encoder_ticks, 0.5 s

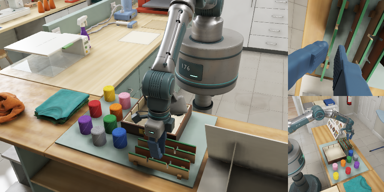R joints -22 66 59 0 55 -88, 700 267 92, 0 0 -100, -94 -33 0, 16. Torso joints 355. Base. Camera 1172 685 703, -59 -60 -53, -70 72 -4
1801,2804,2716,2048,2672,1049,16,355,0,0,2048

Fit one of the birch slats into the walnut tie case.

1804,2824,2704,2049,2663,1046,16,355,0,0,2048
